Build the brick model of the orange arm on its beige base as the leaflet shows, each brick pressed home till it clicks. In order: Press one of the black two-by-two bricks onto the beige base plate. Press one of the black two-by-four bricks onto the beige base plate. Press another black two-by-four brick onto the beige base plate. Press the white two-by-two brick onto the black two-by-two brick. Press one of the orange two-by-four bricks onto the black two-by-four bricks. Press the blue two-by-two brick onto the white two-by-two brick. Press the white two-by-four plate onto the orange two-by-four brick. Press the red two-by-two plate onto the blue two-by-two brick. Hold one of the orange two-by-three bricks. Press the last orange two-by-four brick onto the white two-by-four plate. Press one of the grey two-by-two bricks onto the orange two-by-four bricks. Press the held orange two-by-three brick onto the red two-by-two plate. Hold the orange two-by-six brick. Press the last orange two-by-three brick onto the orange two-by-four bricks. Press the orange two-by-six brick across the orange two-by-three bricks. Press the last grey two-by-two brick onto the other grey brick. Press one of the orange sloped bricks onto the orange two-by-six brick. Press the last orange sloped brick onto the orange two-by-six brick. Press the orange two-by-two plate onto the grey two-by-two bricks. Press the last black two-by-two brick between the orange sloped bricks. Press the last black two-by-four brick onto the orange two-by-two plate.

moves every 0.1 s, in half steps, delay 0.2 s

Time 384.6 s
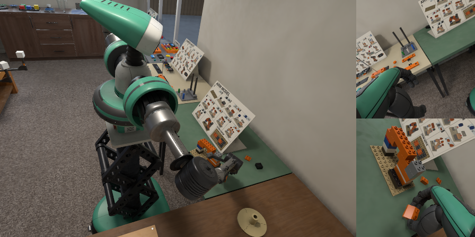C537 R584704413500599488542511590026t515524624i524565626m506565625r490542557l479541552e527613339 L435684575510599486409503459050t515486624i524421625m507421625r490460566l479461559e411559550

R493420532502520502500
R489434545500520500500
R484452559500518500500
R478468570502520500500
R470480580502520500500
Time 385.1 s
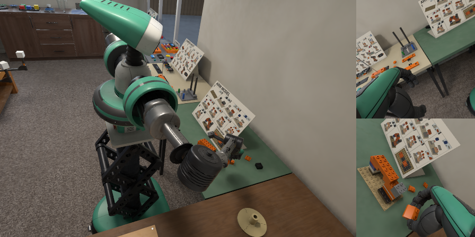C537 R581684421498599489557510582026t515524624i524565626m506565625r490542556l478541551e528608338 L434684575510599486409503459050t515486624i524421625m507421625r490460566l479461559e410559550

R463488584502520500500
R456494581502520500500
R451498576500518500500
R451502568500518500500
R457506558500516498500
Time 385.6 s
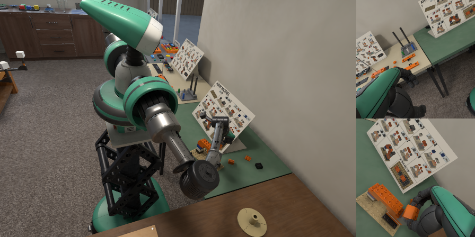C537 R572679443497600491571508570026t515524624i524565626m506565625r490542556l478541551e532634349 L435684575510599486409503459050t515486624i524421625m507421625r490460566l479461559e411559550

R463510547500514498500
R467514538500510500500
R476516530500506500500
R486518519500504500500
R492516510
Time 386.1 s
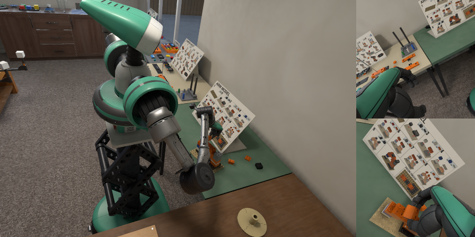C537 R561682457496600492580508560026t515524624i524565626m506565625r490542556l478541551e534648362 L434684575510599486409503459050t515486624i524421625m507421625r490460566l479461559e411559550

R497514503
R500508500
hold
hold
hold
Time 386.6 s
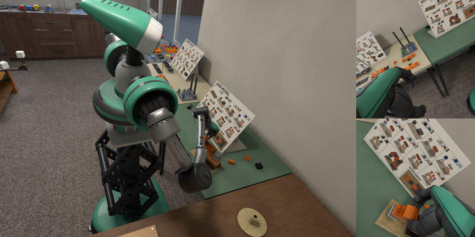C537 R560685458496600492580508559026t515524624i524565626m506565625r490542556l478541551e533650363 L435684575510599486409503459050t515486624i524421625m507421625r490460566l479461559e410559550

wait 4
R500502500500502500500
R502506502500502498500
R503508503t505531488i497483494r500501500
R502504502498500498500
R500502498
R500504498500500500500
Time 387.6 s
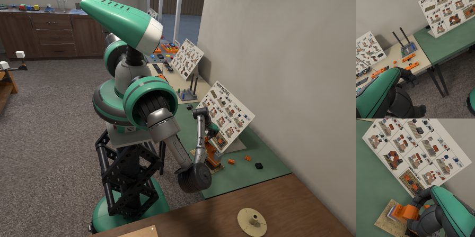C537 R561687458497600491581508558026t516524624i524565626m506565625r490543556l478542551e533650364 L435684575510599486409503459050t515486624i524421625m507421625r490460566l479461559e411559550

hold
R502502500
R502504498
R500506498
R500508500t502531489m499486494
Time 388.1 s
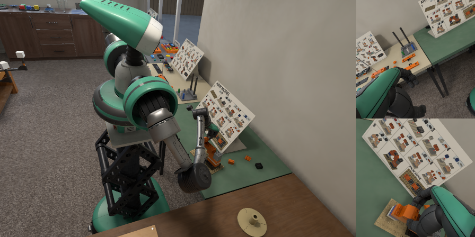C537 R561687458497600491581508559025t517524624i524565626m506564625r490543556l478541551e533650364 L434684575510599486409503459050t515486624i524421625m507421625r490460566l479461559e410559550

hold
R500508498
R498510498
R500510498
R500512498
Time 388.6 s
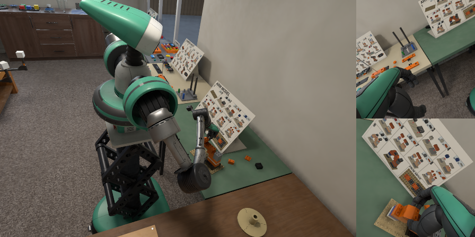C537 R561688458497600491581507559025t515524624i524565625m506565625r490543556l478541551e532650364 L434684575510599486409503459050t515486624i524421625m507421625r490460566l479461559e410559550

R500512500
R500512500
R500512498
R498514498
R498514498
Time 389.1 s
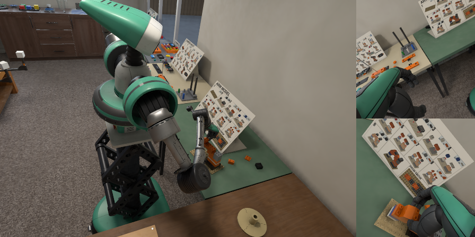C537 R561688458497600491581507559025t515524624i524564625m506565625r490543556l478541551e532651364 L434684575510599486409503459050t515486624i524421625m507421625r490460566l479461559e411559550

R498516498
R498518498
R500518498
R500520498
R500522500
R500524498
hold
R500524498
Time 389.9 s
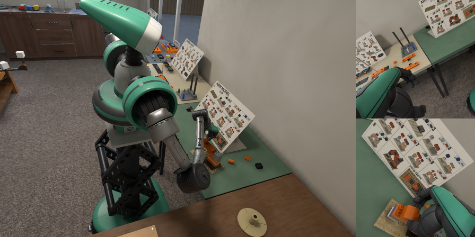C537 R561689459498600492581507559025t514523624i523563625m506563624r490543556l478541551e532651364 L434684575510599486409503459050t515486624i524421625m507421625r490460566l479461559e410559550

hold
hold
R499524496
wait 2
R500518498
R500512498
R500506498
R497502497
hold
R500502498
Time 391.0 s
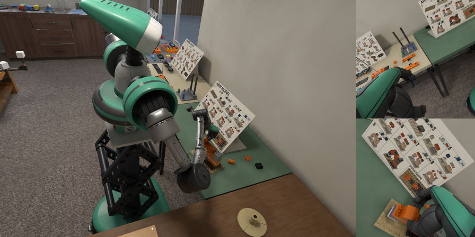C537 R561689458497600491581507559026t515523624i524563625m506564624r490543556l478541551e532651364 L435684575510599486409503459050t515486624i524421625m507421625r490460566l479461559e411559550

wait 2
Rt502525493i498489497m500489496
Rt501509499i499496499m500496499
Rt500499500i500501500m500501500
Rt500499500
Rt500499500i500502500m500502500
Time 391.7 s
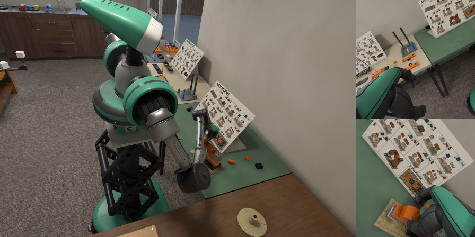C537 R561689458497600491581508559028t515521624i523564625m506565625r490543556l478541551e532651364 L434684575510599486409503459050t515486624i524421625m507421625r490460566l479461559e411559550

Rt500498500i500502500m500502500
Rt500495500i500507500m500507500r500499501l500499501
Rt500492500i500513500m500513500r500500503l501497503
Rt500495500i500511500r500498506l501498505
Rr500499503
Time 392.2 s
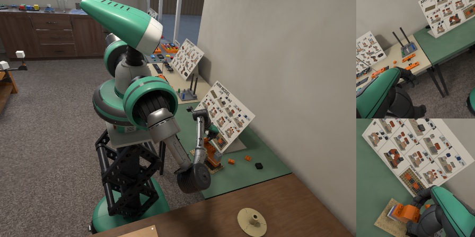C537 R561689458497600491581508558042t514516624i524573625m506573625r490542557l478540552e532651364 L435684575510599486409503459050t515486624i524421625m507421625r490460566l479461559e411559550

Rt501500500r500497504l500500502
Rr500498504l500500502
hold
R500498500l500500502
R500496500r500501501l500500502
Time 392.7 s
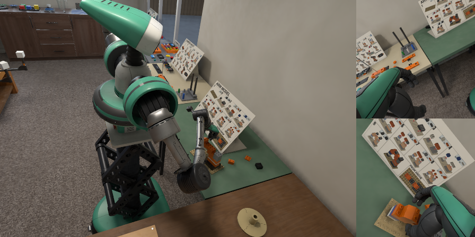C537 R561689458497600491581508558050t515514624i524579625m506579625r490539564l479539557e532651364 L435684575510599486409503459050t515486624i524421625m507421625r490460566l479461559e411559550

R500494498r500501501
R500494498
R500492500
R500490500
R498490500
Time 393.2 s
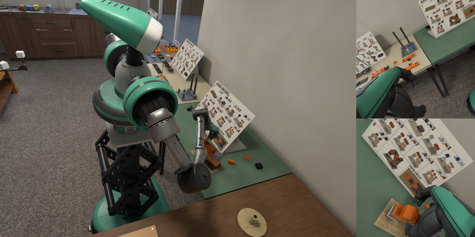C537 R561687458497600491581508558050t515514624i524579625m506579625r490540566l478539559e532650364 L434684575510599486409503459050t515486624i524421625m507421625r490460566l479461559e411559550

R498490500e508494500
R498492500
hold
hold
hold
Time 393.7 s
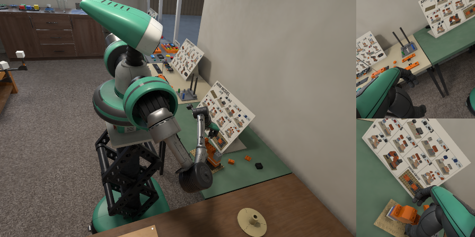C537 R560685458497600491581508558050t515514624i524579625m506579625r490540566l478539559e534649364 L435684575510599486409503459050t515486624i524421625m507421625r490460566l479461559e411559550

R500490500
R500482500
R503478497502496498500
R509476494502490498500
R516474488500484500500
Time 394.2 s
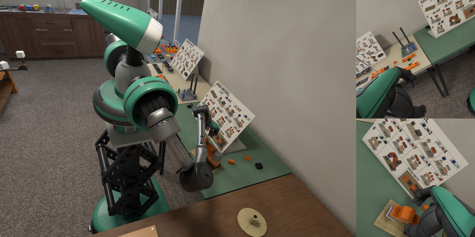C537 R561682458498600491580507560050t515514624i524579625m506579625r490540566l478539559e534649363 L435684575510599486409503459050t515486624i524421625m507421625r490460566l479461559e411559550

R521476485500478500500
R529486482500472498500
R530498479498468498500
R532502479498466500500
R532500479500466500500
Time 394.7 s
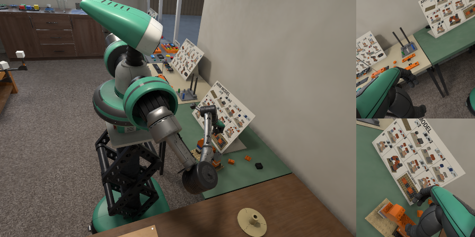C537 R567678454501600490565507576050t515514624i524579625m506579625r490540566l478539559e535640357 L435684575510599486409503459050t515486624i524421625m507421625r490460566l479461559e411559550

R532498479500466498500
R532498479500466498500
R532498477500466498500
R533498472500466498500
R533500474500466500500
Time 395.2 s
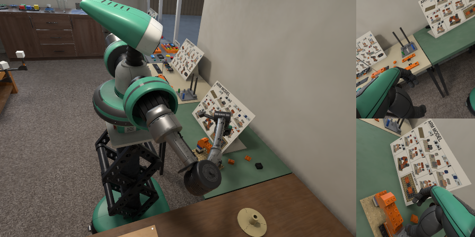C537 R577678447506599490534507594050t515514624i524579625m506579625r490540566l478539559e535632351 L435684575510599486409503459050t515486624i524421625m507421625r490460566l479461559e411559550

R532500479500466500500
R532500479502466498500
R532502479500464498500
R529504484500464498500
R527506490500466498500
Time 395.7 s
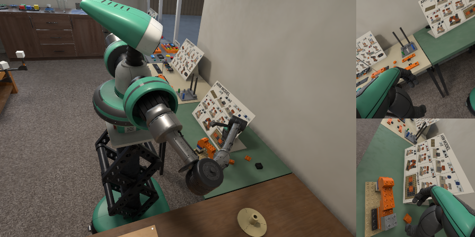C537 R585678441510599493502507600050t515514624i524579625m506579625r490540566l478539559e536630351 L434684575510599486409503459050t515486624i524421625m507421625r490460566l479461559e411559550

R523510495500466498500
R520514500500466498500
R519516502500466498500
R517516504500464498500
R519516504500464500500
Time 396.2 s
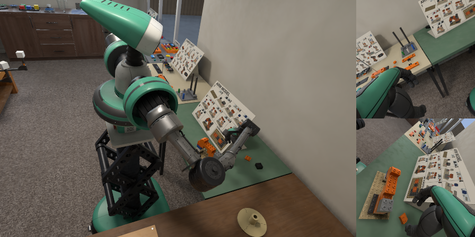C537 R591682441513599497471507595050t515514624i524579625m506579625r490540566l478539559e540634357 L435684575510599486409503459050t515486624i524421625m507421625r490460566l479461559e411559550

R520514506500466500500
R522516506500466498500
R522518506502466498500
R520516506502466498500
R519516504500466498500
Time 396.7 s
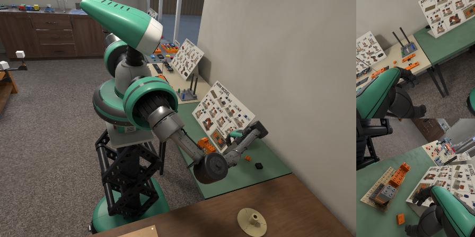C537 R597686442514599502444507583050t515514624i524579625m506579625r490540566l478539559e545638367 L435684575510599486409503459050t515486624i524421625m507421625r490460566l479461559e411559550

R517518504500466498500
R513522505500466500500
R511530506500466500500
R509538506500466500500
R508548509500466498500
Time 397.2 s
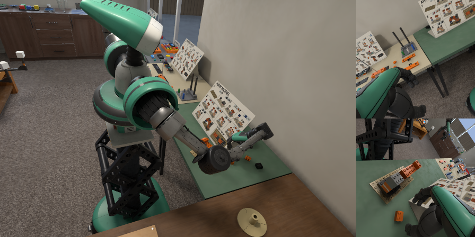C537 R601692444513599507421507560050t515514624i524579625m506579625r490540566l478539559e550639379 L435684575510599486409503459050t515486624i524421625m507421625r490460566l479461559e411559550

R508552509500466498500
R504550507500470500500
R499542506500476500500
R499534504500482498500
R498522502500488498500
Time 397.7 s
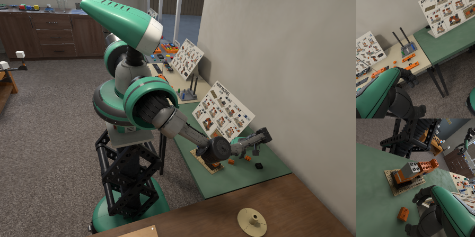C537 R602706446511599511406506534050t515514624i524579625m506579625r490540566l478539559e553640392 L435684575510599486409503459050t515486624i524421625m507421625r490460566l479461559e411559550

R498510502500494500500
hold
R500500500
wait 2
R500502500
R500508500
R498512500
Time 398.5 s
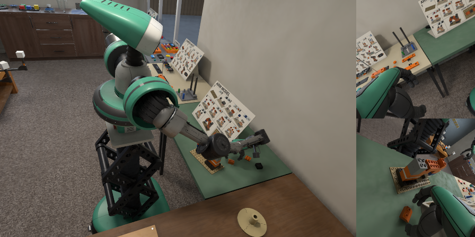C537 R602708447510599511405507530050t515514624i524579625m506579625r490540566l478539559e553641395 L435684575510599486409503459050t515486624i524421625m507421625r490460566l479461559e411559550

R498512500
R500510500
R500510500500500498500
R500510500
R500510498
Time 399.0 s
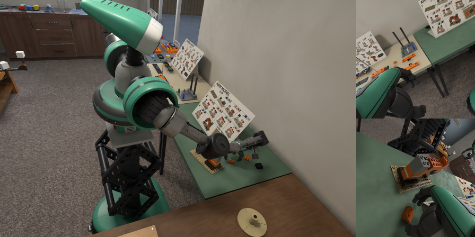C537 R601711447511599511405507530050t515514624i524579625m506579625r490540566l478539559e553641397 L435684575510599486409503459050t515486624i524421625m507421625r490460566l479461559e411559550

R500510500
R500510500500498500500
R498510500
R498508500
R500506500
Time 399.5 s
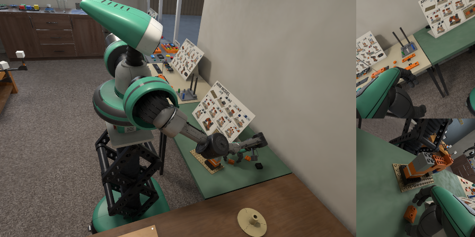C537 R601714447511599511405507529050t515514624i524579625m506579625r490540566l478539559e553642398 L435684575510599486409503459050t515486624i524421625m507421625r490460566l479461559e411559550

hold
hold
Rt500501500
Rt500505500i500495500m500496500
hold
Rt500505500i500495500m500496500
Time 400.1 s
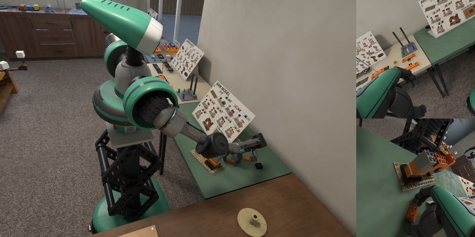C537 R601715447511599511405507529048t515515624i524578625m506579625r490540566l478539559e553642399 L435684575510599486409503459050t515486624i524421625m507421625r490460566l479461559e411559550

Rt500504500i500495500m500496500
Rt500504500i500495500m500496500
Rt500504500i500496500m500496500
Rt500504500i500496500m500496500
Rt500504500i500496500m500496500
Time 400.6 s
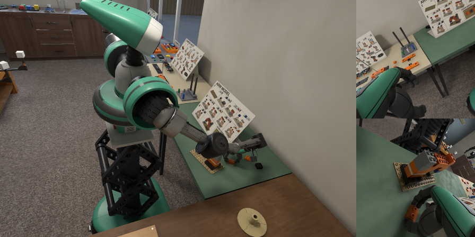C537 R601715447511599511405507529033t515522624i524569625m506571625r490540566l478539559e553642399 L435684575510599486409503459050t515486624i524421625m507421625r490460566l479461559e411559550

Rt500504500i500495500m500496500
Rt500499500i500501500m500496500
Rt500501500i500499500m500500501
Rt501514496i499493498m500496498r500500499l501500499
Rt502527492i498487496m500491496r500500497l501501498
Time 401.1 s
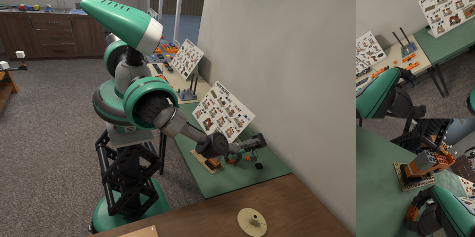C537 R601715447511599511405507529030t515523625i524568626m506568626r490540566l478539559e553642399 L435684575510599486409503459050t515486624i524421625m507421625r490460566l479461559e411559550

Rt503532489i498484495m500487494l501501497
Rm499486495r500500497
R500494500i498484495r500500497l500500498
R500486500l500500498
R500476500r500500497l500500498
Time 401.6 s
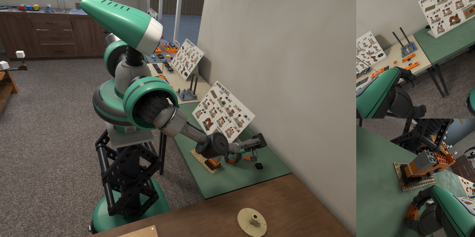C537 R601715447511599511405507529026t515526624i524567625m506567625r490540562l479540556e553642398 L435684575510599486409503459050t515486624i524421625m507421625r490460566l479461559e411559550

R502466500
R503466497r500501497l500501498
R503474497
R500484500
R500494500m500486494r500501498l500501498
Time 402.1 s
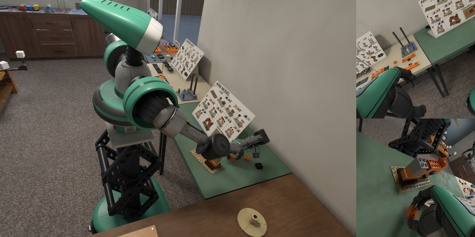C537 R602707446511599511405508529026t515526624i523567625m505567625r490541558l479541552e553641395 L435684575510599486409503459050t515486624i524421625m507421625r490460566l479461559e411559550

hold
hold
R500498500r499502499
R500490498500506500500
R499482496500512500500
R499472494500516500500e500494469
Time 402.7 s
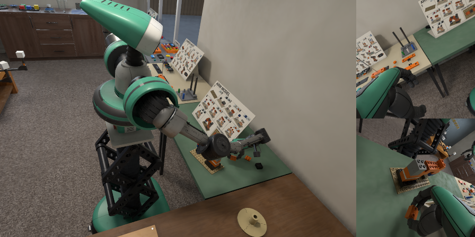C537 R602706446511599511405508530026t515526624i523567625m506567625r490543556l478542551e553640394 L435684575510599486409503459050t515486624i524421625m507421625r490460566l479461559e411559550

R501464494500522500500
R501456494500528500500
R498452492500532502500
R494452493500536502500
R490458492500536500500
